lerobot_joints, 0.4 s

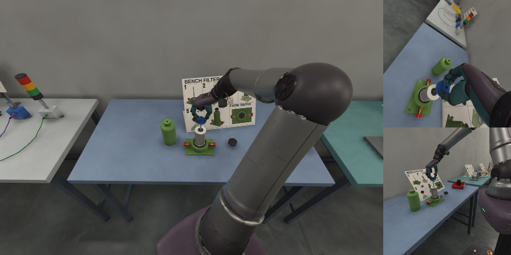R joints 69 28 41 96 22 57 -91, 475 -177 219, 0 0 -100, 68 73 0, 18, tips 15 30 124, 24 62 125, 6 63 125, -10 41 60, -22 40 55. Torso joints 716. Base. Camera 12 115 742, 60 -32 -73, -47 -88 0
{"j1.pos": 69.5, "j2.pos": 27.5, "j3.pos": 41.4, "j4.pos": 96.5, "j5.pos": 22.4, "j6.pos": 56.9, "j7.pos": -91.1, "grip.pos": 19, "thumb_x.pos": 15.3, "thumb_y.pos": 29.5, "thumb_z.pos": 124.2, "index_x.pos": 23.8, "index_y.pos": 61.8, "index_z.pos": 125.1, "middle_x.pos": 6.1, "middle_y.pos": 63.0, "middle_z.pos": 125.4, "ring_x.pos": -10.0, "ring_y.pos": 41.0, "ring_z.pos": 60.4, "little_x.pos": -21.8, "little_y.pos": 40.0, "little_z.pos": 54.7, "t1.pos": 716.3, "forward.pos": 0.0, "left.pos": 0.0, "turn_left.pos": 0.0}

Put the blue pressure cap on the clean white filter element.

{"j1.pos": 69.4, "j2.pos": 28.2, "j3.pos": 41.3, "j4.pos": 97.3, "j5.pos": 22.3, "j6.pos": 55.6, "j7.pos": -91.7, "grip.pos": 2, "thumb_x.pos": 15.5, "thumb_y.pos": 34.9, "thumb_z.pos": 123.3, "index_x.pos": 22.8, "index_y.pos": 58.3, "index_z.pos": 124.6, "middle_x.pos": 6.1, "middle_y.pos": 59.6, "middle_z.pos": 123.9, "ring_x.pos": -10.0, "ring_y.pos": 42.1, "ring_z.pos": 58.3, "little_x.pos": -20.8, "little_y.pos": 41.0, "little_z.pos": 53.2, "t1.pos": 716.2, "forward.pos": 0.0, "left.pos": 0.1, "turn_left.pos": 0.0}
